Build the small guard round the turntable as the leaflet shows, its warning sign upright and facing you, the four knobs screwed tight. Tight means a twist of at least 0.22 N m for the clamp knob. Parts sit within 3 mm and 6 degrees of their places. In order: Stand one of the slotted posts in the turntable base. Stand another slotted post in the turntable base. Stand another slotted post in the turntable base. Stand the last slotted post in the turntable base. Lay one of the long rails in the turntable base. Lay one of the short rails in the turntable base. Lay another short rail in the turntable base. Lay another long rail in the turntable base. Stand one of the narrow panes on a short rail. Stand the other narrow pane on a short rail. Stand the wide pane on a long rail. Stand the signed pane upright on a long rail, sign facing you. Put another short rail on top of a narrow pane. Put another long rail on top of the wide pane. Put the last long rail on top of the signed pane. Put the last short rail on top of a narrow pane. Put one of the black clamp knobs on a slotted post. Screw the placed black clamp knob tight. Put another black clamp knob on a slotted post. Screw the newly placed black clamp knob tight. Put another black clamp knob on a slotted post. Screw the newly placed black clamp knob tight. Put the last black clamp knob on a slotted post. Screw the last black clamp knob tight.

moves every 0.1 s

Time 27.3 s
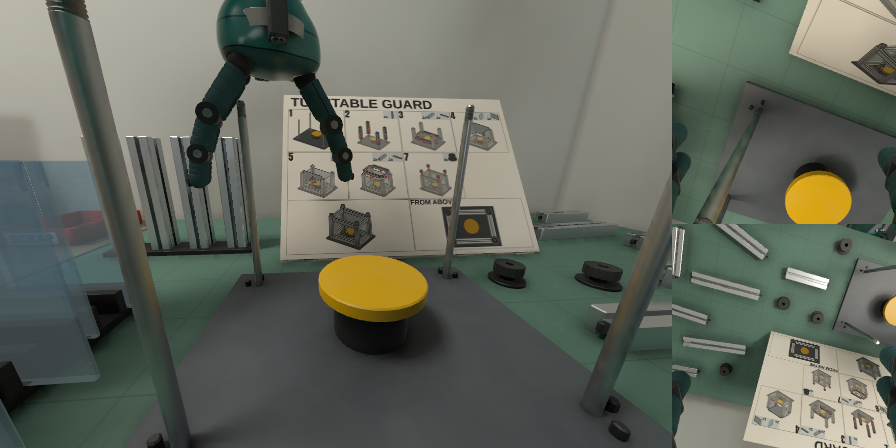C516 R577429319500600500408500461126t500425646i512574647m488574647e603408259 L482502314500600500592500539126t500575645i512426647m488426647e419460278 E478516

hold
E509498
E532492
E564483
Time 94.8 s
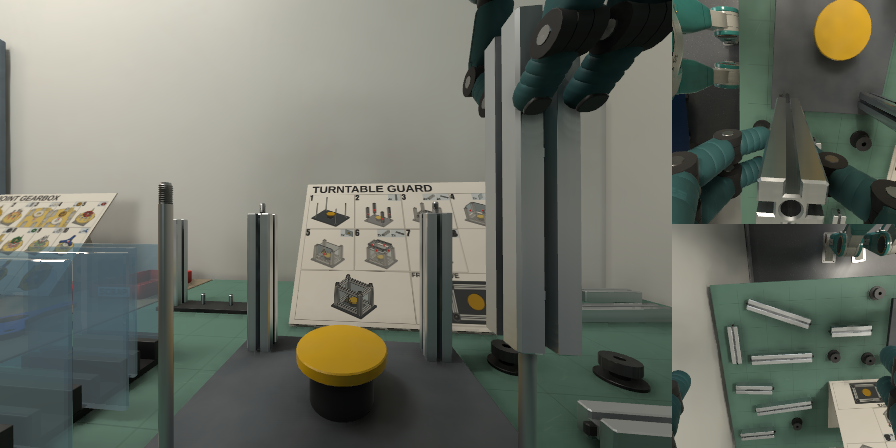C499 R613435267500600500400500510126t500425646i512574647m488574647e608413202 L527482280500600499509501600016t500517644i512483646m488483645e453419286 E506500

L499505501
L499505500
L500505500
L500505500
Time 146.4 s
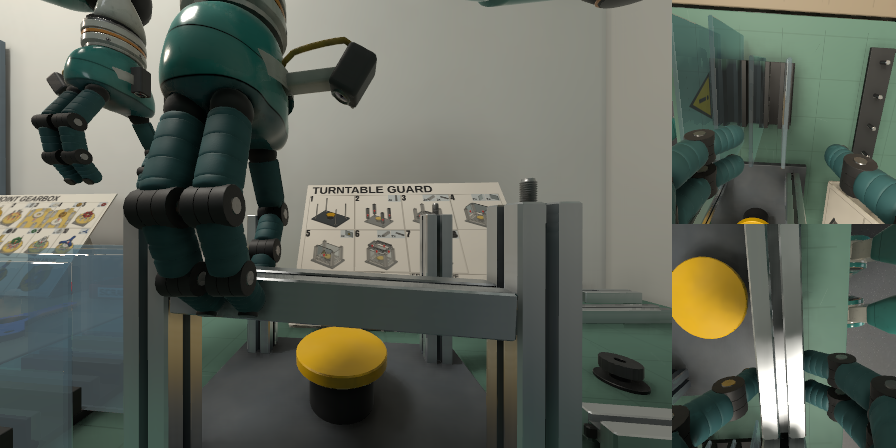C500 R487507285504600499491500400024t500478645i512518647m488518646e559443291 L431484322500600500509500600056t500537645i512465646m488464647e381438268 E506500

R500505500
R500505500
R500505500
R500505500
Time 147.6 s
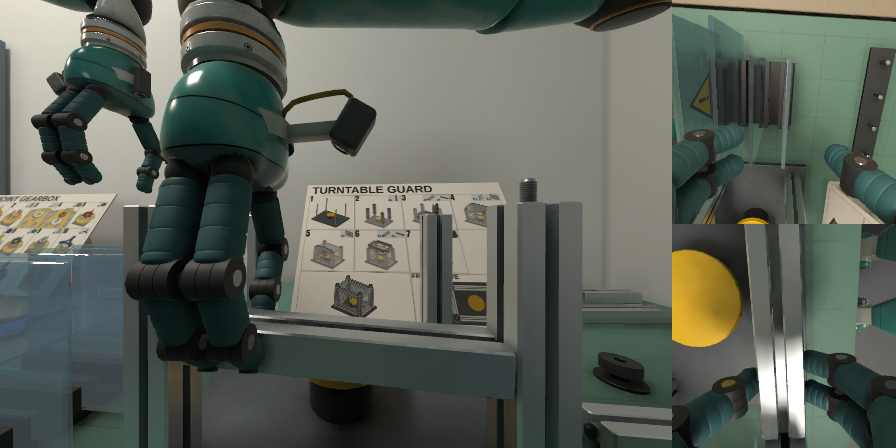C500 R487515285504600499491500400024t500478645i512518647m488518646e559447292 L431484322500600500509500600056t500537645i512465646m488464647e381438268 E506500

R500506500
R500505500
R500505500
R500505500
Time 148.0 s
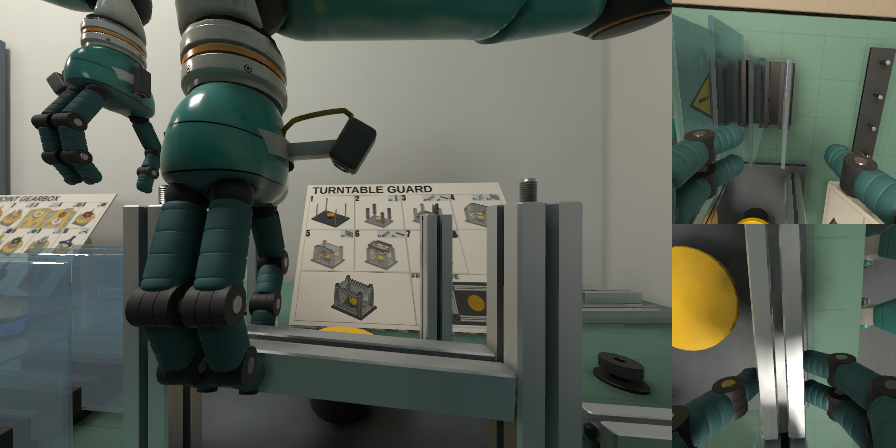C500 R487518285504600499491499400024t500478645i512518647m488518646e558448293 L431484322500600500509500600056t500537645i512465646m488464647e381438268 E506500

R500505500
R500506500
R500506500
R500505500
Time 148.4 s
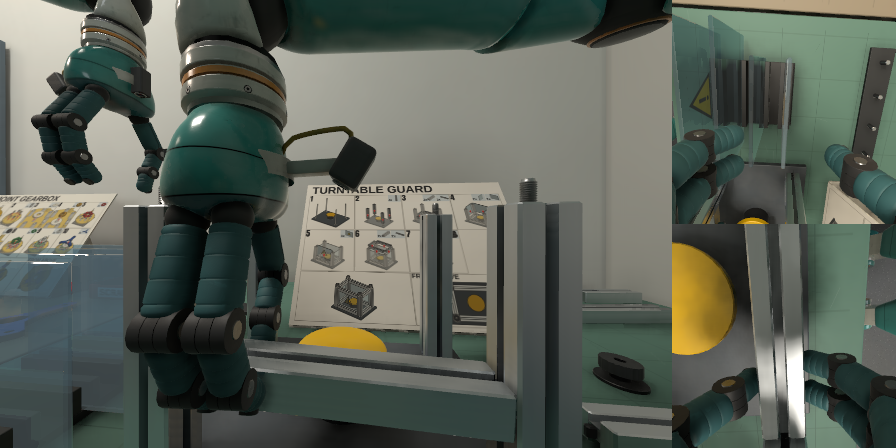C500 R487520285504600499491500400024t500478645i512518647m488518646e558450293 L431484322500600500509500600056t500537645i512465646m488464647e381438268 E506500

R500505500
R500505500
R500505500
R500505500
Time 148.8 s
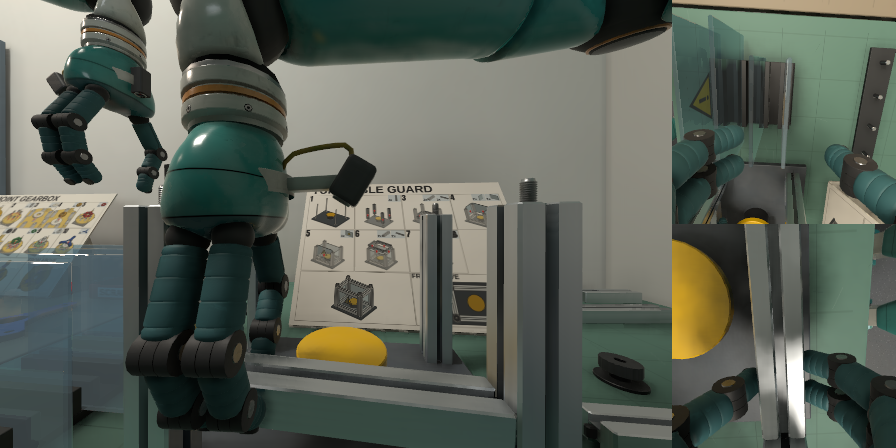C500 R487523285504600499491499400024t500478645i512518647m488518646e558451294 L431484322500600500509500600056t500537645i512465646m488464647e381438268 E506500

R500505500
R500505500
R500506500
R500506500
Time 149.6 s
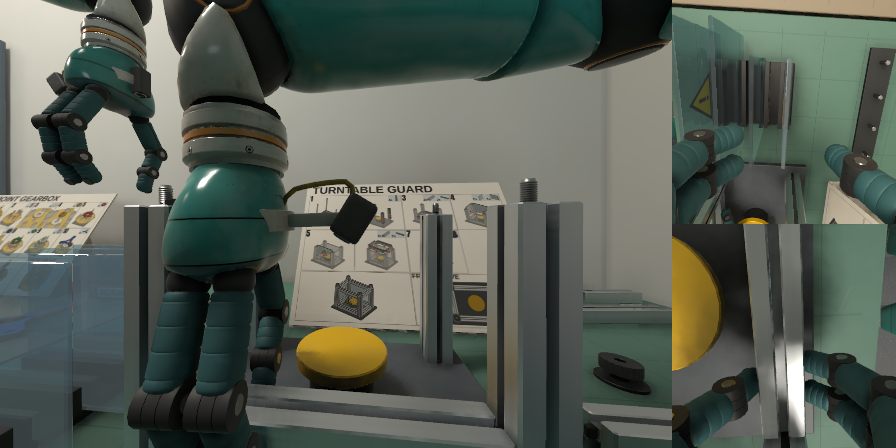C500 R482533287504600499491500400024t500478645i512518647m488518646e553459295 L426489323500600500509500600056t500537645i512465646m488464647e376443269 E506500

R500505501
R500505501
R500504500
R501505500
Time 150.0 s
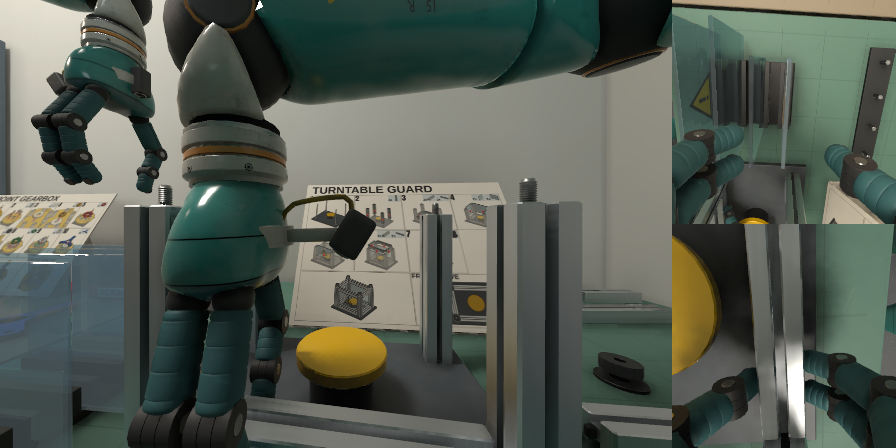C500 R487530285504600499491500400024t500478645i512518647m488518646e557456295 L431484322500600500509500600056t500537645i512465646m488464647e381438268 E506500

R501505500
R500505500
R500506500
R500506499
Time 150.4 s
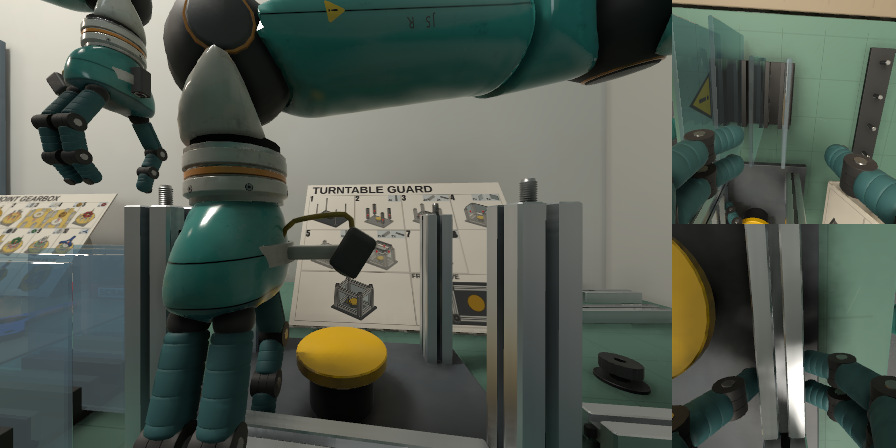C500 R487533286504600499491500400024t500478645i512518647m488518646e557457295 L431484322500600500509500600056t500537645i512465646m488464647e381438268 E506500

R500505499
R500505500
R500505501
R500505500
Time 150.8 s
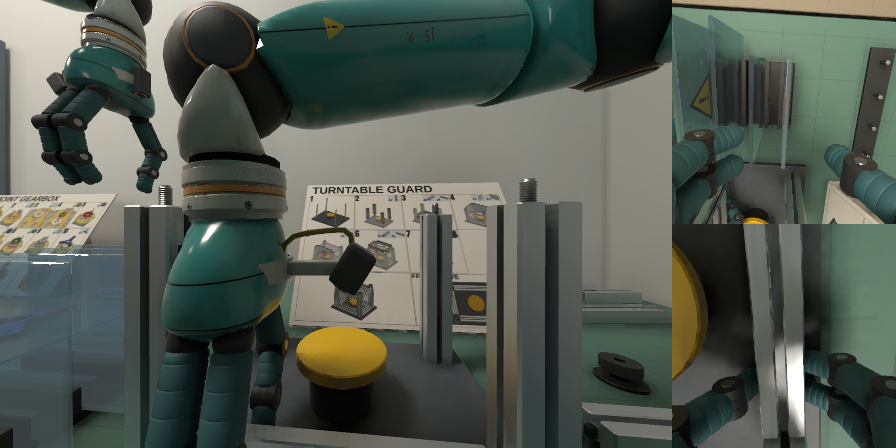C500 R487535285504600499491500400024t500478645i512518646m488518646e557459295 L431484322500600500509500600056t500537645i512465646m488464647e381438268 E506500

R500505500
R500499500
R500499500
hold
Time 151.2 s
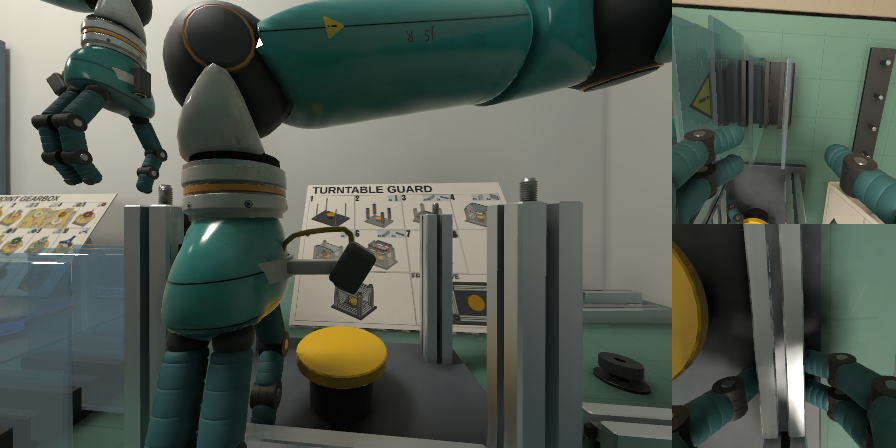C500 R487535285504600499491499400024t500478645i512518646m488518646e557458295 L431484322500600500509500600056t500537645i512465646m488464647e381438268 E506500

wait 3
R500500500t500518493i500485495m500486495
Rt500505499i500495499m500496499
Rt500499500i500501500m500501500
Rt500498500i500502500m500502500
Rt500497500i500503500m500503500
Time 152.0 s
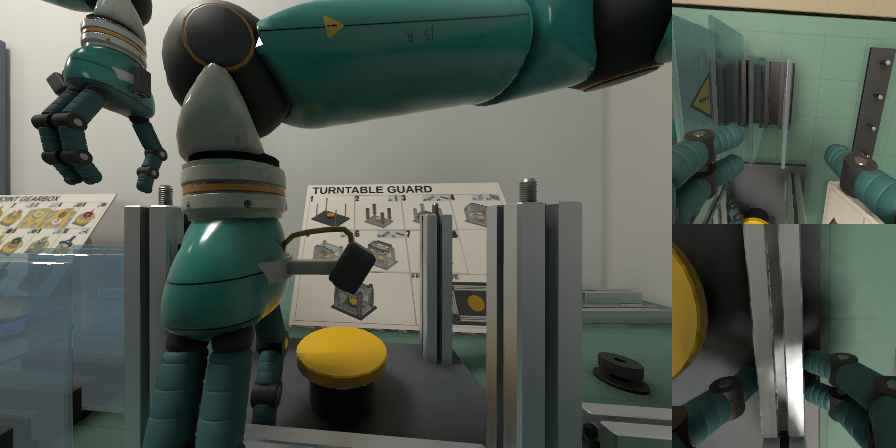C500 R487535285504600499491500400028t500475645i512520647m488520647e557458295 L431484322500600500509500600056t500537645i512465646m488464647e381438268 E506500

Rt500496500i500505500m500505500
Rt500491500i500511500m500510500
Rt500494500i500509500
Rt500497500
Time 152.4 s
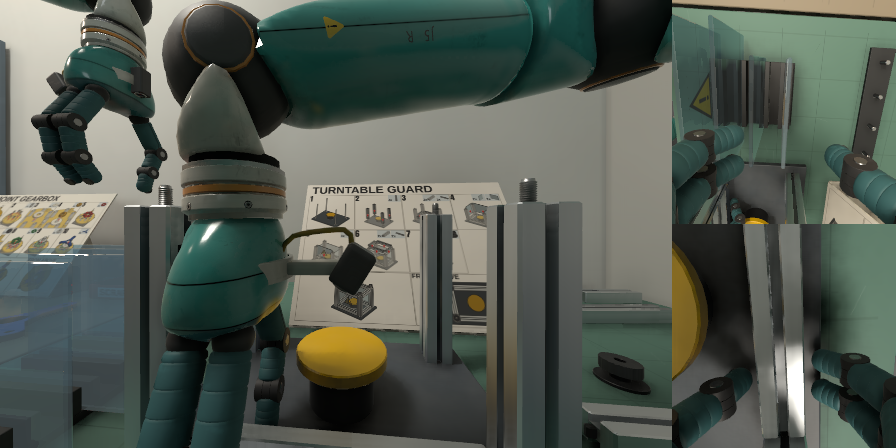C500 R487535285504600499491500400044t500468645i512529647m488528647e557458295 L431484322500600500509500600056t500537645i512465646m488464647e381438268 E506500

hold
hold
hold
R500499500
R500495500
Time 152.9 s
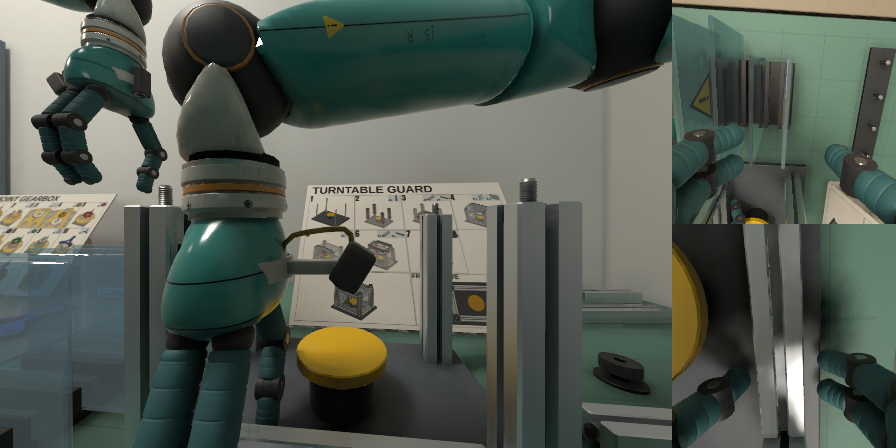C500 R487534285504600499491499400046t500468645i512531647m488531647e557458295 L431484322500600500509500600056t500537645i512465646m488464647e381438268 E506500

R500490500
R500484500
R500478500
R500472500
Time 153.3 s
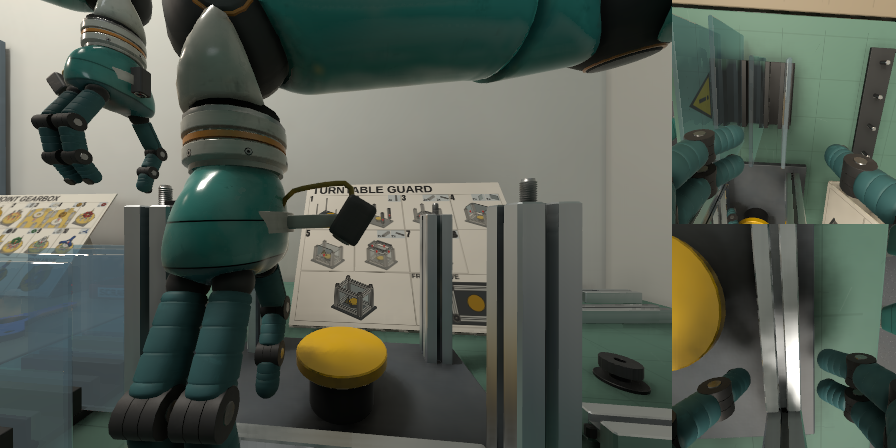C500 R487526285504600499491500400046t500468645i512531647m488531647e557455295 L431484322500600500509500600056t500537645i512465646m488464647e381438268 E506500

R500468501
R500463500
R500458499
R501455500
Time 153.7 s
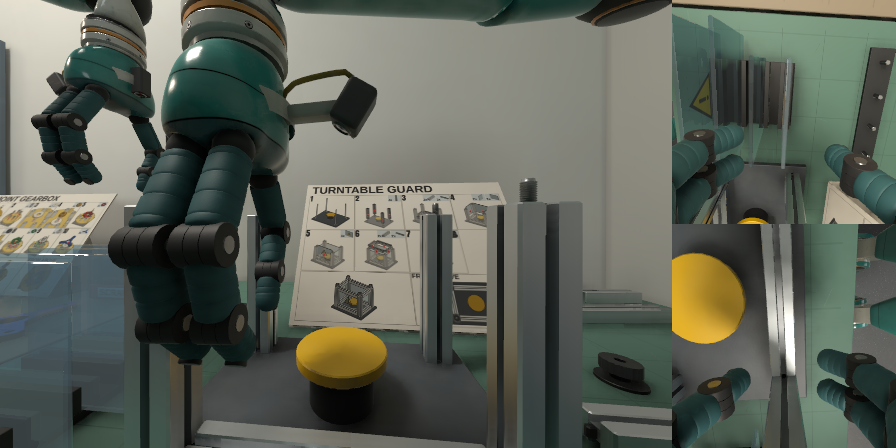C500 R487512285504600499491500400046t500468645i512531647m488531647e559446292 L431484322500600500509500600056t500537645i512465646m488464647e381438268 E506500

R501454500
R500454500
R502458500
R510466500500500500500
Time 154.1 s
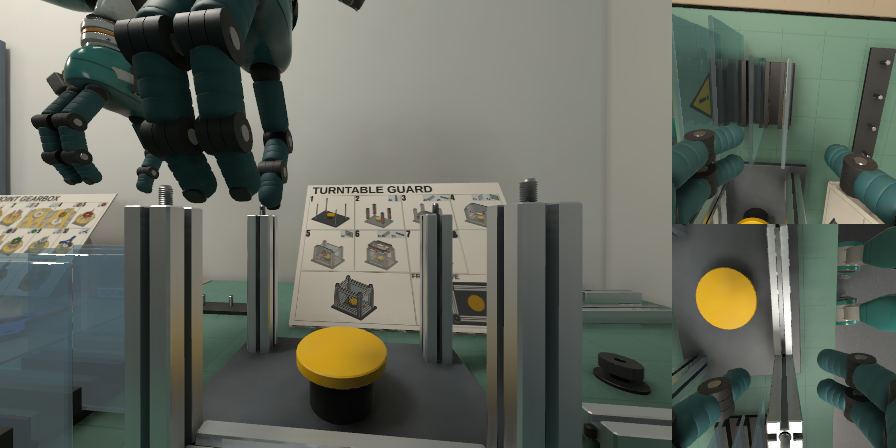C500 R487492285504600499491500400046t500468645i512531647m488531647e560437288 L431484322500600500509500600056t500537645i512465646m488464647e381438268 E506500

R520476501
R532488502500500501500
R541497504
R545501504
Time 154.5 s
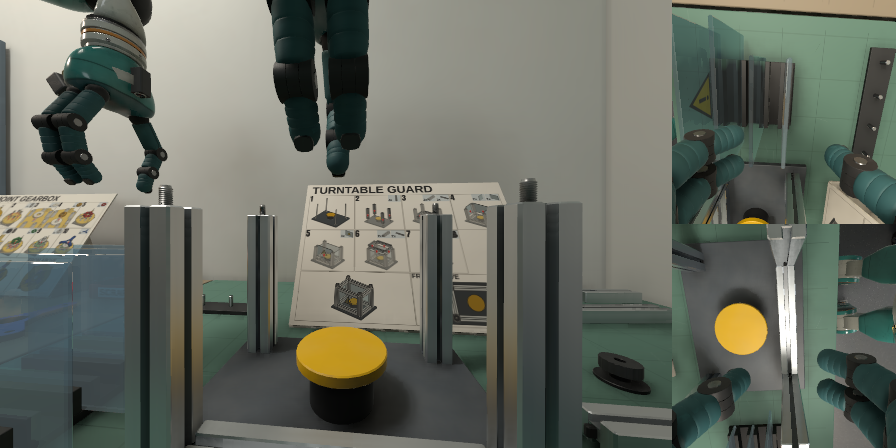C500 R503485287502600500491500400046t500468645i512531647m488531647e573435286 L431484322500600500509500600056t500537645i512465646m488464647e381438268 E506500

R545500504500501500500
R544500503500501501500
R544499503e543504482
R545498503
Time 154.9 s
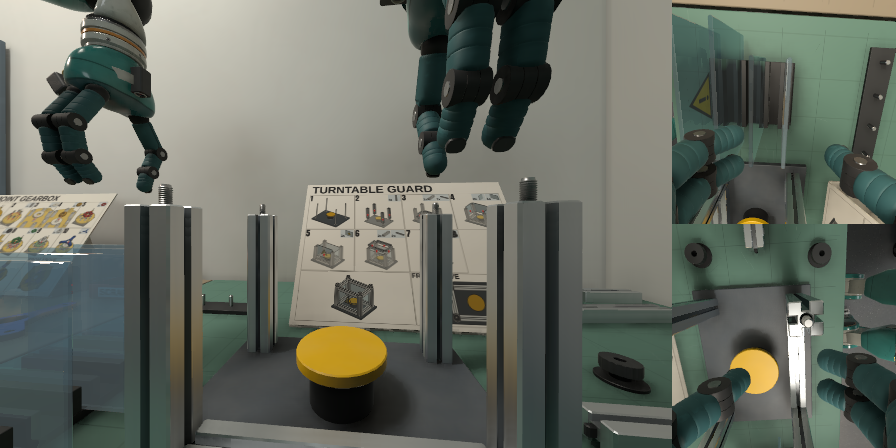C500 R522485288501600500490500400046t500468645i512531647m488531647e593437280 L431484322500600500509500600056t500537645i512465646m488464647e381438268 E506500

R545499503500500500500
R543503503
R542508504500500500500
R539515506
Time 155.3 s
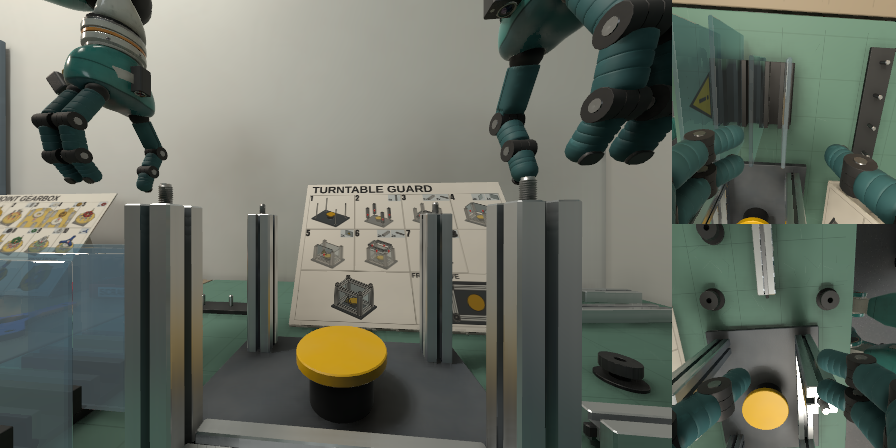C499 R539487288500600500490500400046t500468645i512531647m488531647e610442268 L431484321500600500509500600056t500537645i512465646m488464647e381438266 E506500

R537522507
R535526507
R533527507
R527530505e518511481
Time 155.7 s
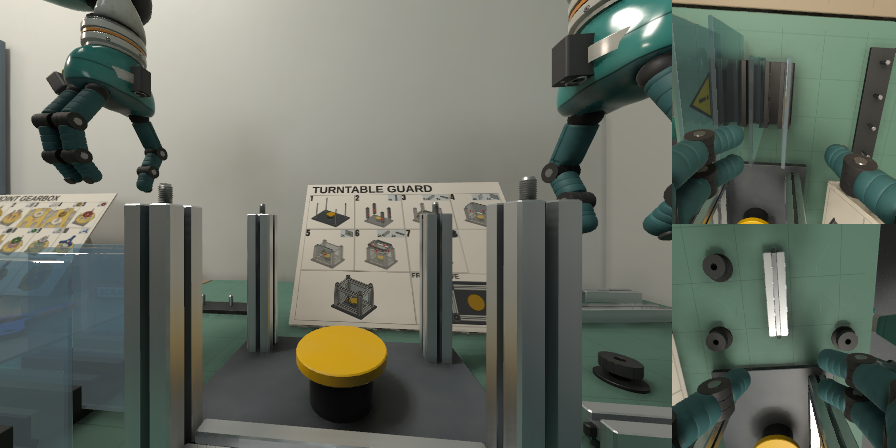C499 R556499291500600500490500401046t500468645i512531647m488531647e621449259 L431484321500600500509500600056t500537645i512465646m488464647e381438266 E506500

R519534504e513510486
R510538503
R503541501
R500537500
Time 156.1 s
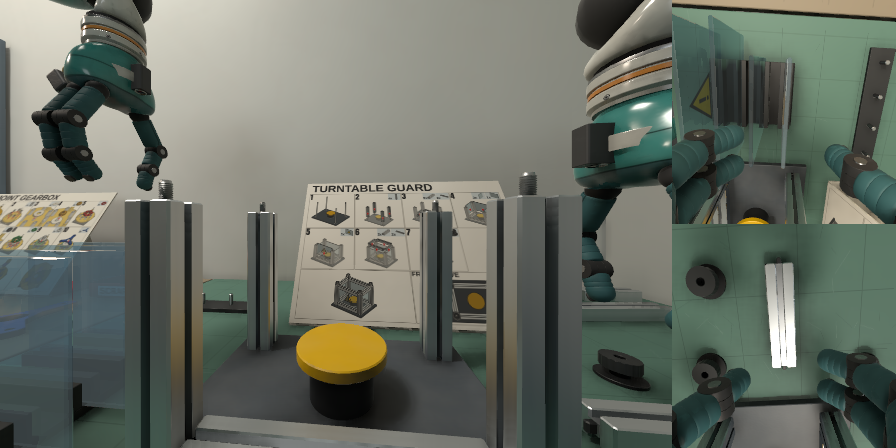C499 R560515292500600500490500400046t500468645i512531647m488531647e625454256 L431483321500600500509500600056t500537645i512465646m488464647e381438267 E506500

R500535499
R500529500
R500523500
R500518500
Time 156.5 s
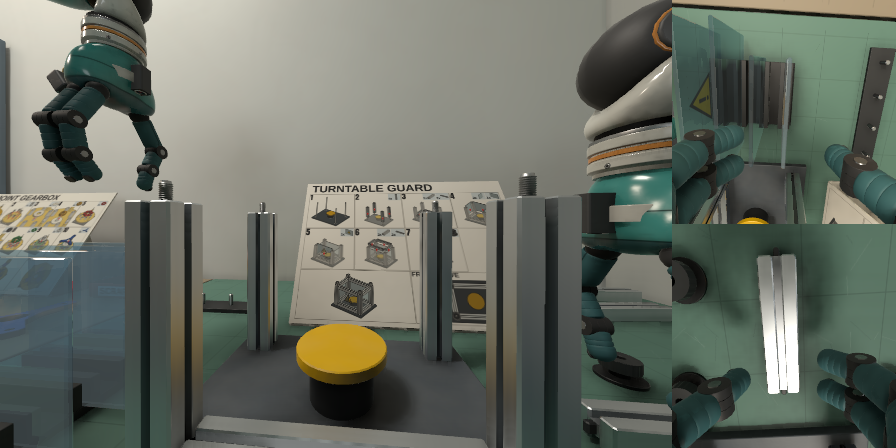C499 R560527292500600500490500400046t500468645i512531647m488531647e626460257 L431483321500600500509500600056t500537645i512465646m488464647e381438267 E506500

R499512501
R499506501
hold
hold
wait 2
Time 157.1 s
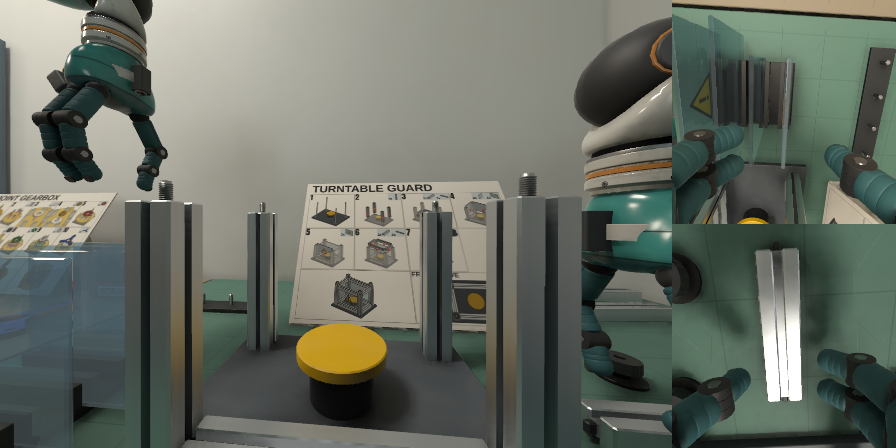C499 R560530292500600500490500401046t500468645i512531647m488531647e625462258 L431483321500600500509500600056t500537645i512465646m488464647e381438267 E506500

R500502500
R500504500
R500505500
R500505501
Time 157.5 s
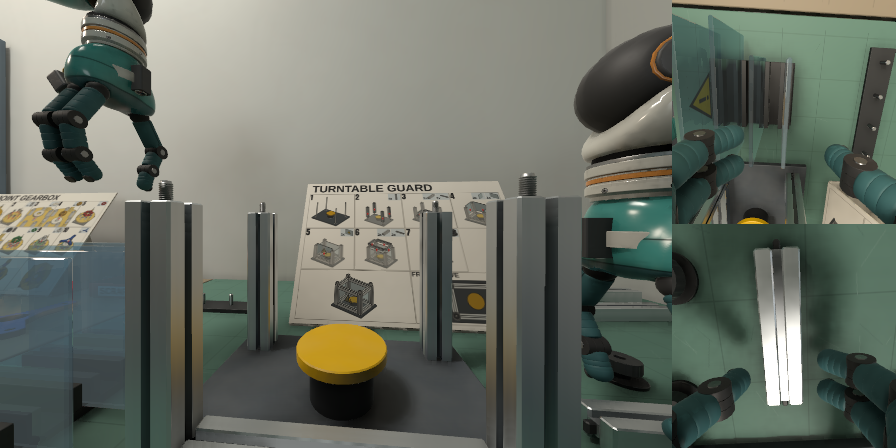C499 R560531292500600500490500401046t500468645i512531647m488531647e625462258 L431483321500600500509500600056t500537645i512465646m488464647e381438267 E506500

R500505501
R500505500
R499505500
R499505500
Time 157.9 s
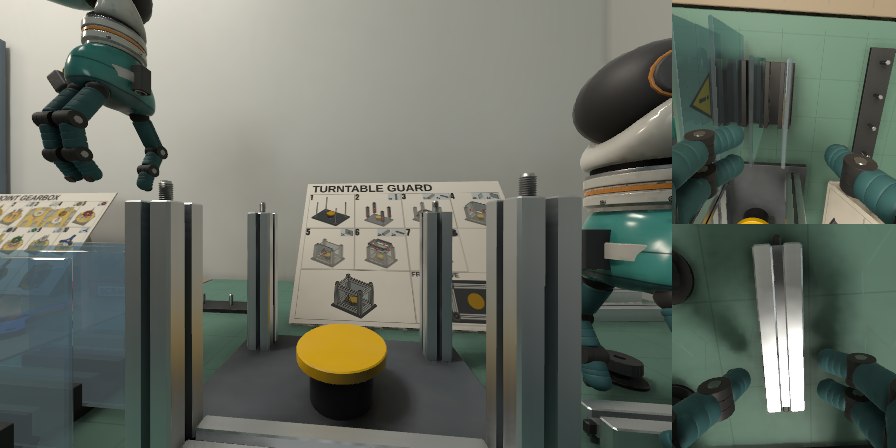C499 R560533292500600500490500400046t500468645i512531647m488531647e625463259 L431483321500600500509500600056t500537645i512465646m488464647e381438267 E506500

R500506500
R500506500
R500505500
R500504500
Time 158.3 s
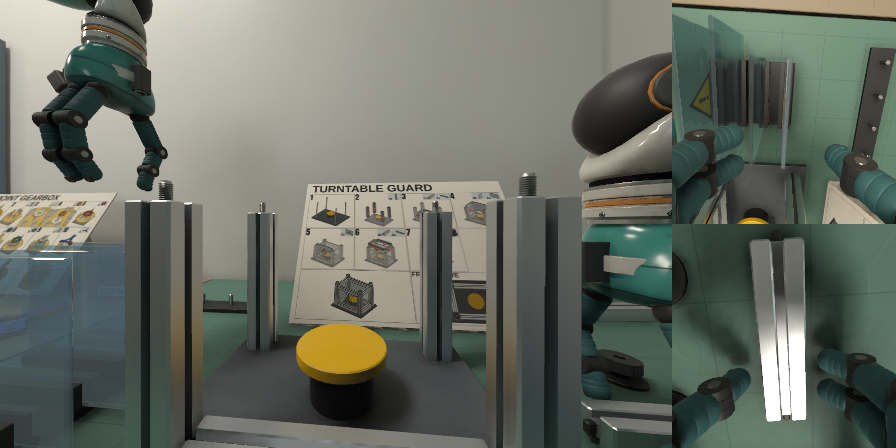C499 R560536292500600500490500400046t500468645i512531647m488531647e625465259 L431483321500600500509500600056t500537645i512465646m488464647e381438267 E506500

R500504500
hold
R500501500
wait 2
Ri500499500m500499500
Rt500505500i500494500m500495500
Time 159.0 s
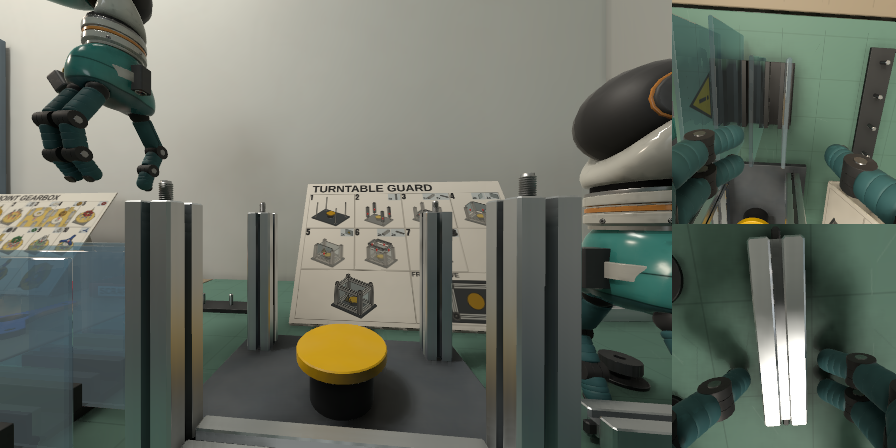C499 R560537292500600500490500400046t500468645i512531647m488531647e625465259 L431483321500600500509500600056t500537645i512465646m488464647e381438267 E506500

hold
Rt500505500i500494500m500495500
Rt500505500i500494500m500495500
Rt500505500i500494500m500495500
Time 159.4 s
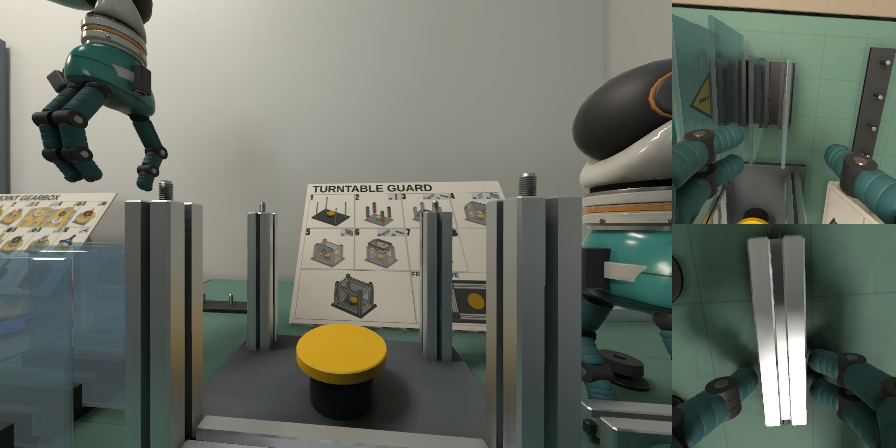C499 R560537292500600500490500400034t500474645i512524647m488525647e625465259 L431483321500600500509500600056t500537645i512465646m488464647e381438267 E506500

Rt500505500i500494500m500495500
Rt500505500i500494500m500495500
Rt500499500i500499499m500495500
Rt500506498i500494498m500496499
Rt500516494i500487495m500489496
Rt500526489i500480493m500483493
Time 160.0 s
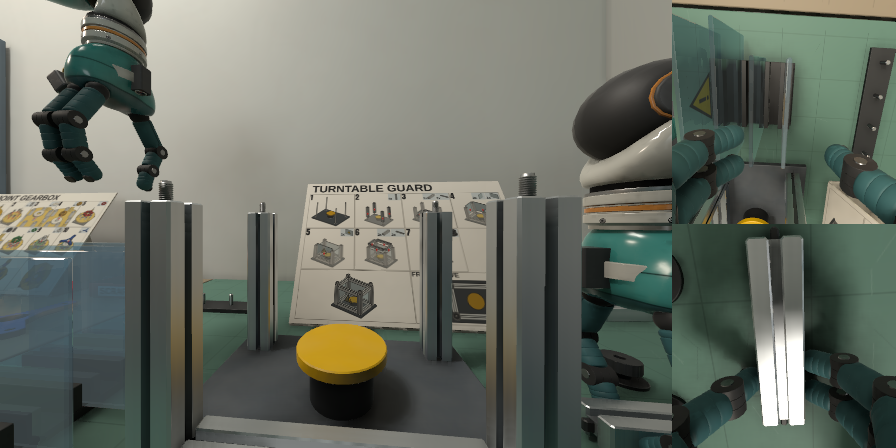C499 R560537292500600500490500401026t500477645i512520647m488520647e625465259 L431483321500600500509500600056t500537645i512465646m488464647e381438267 E506500

Rt500527488i500479492m500481492
R500497500i500479492m500481492
R500492499
R500486499e500490497
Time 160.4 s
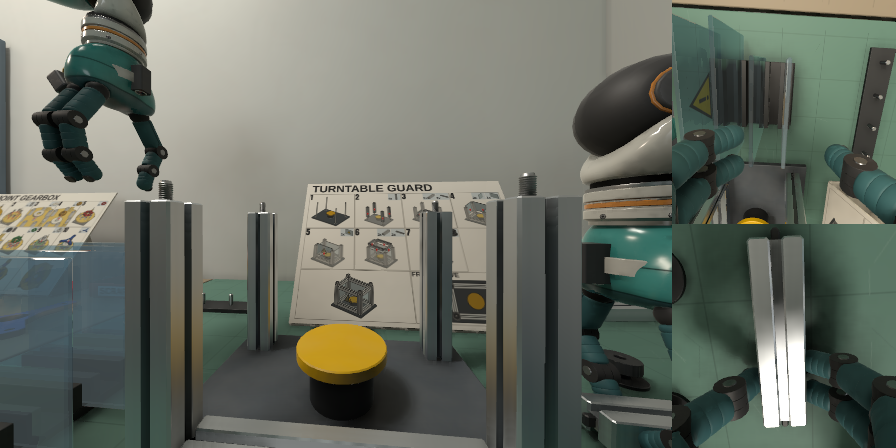C499 R560535292500600500490500401024t500478645i512519647m488519646e625464259 L431483321500600500509500600056t500537645i512465646m488464647e381438267 E506500

R500482500e500488497
R500479501500499500500
R499479500500497500500
R498478500500492500500
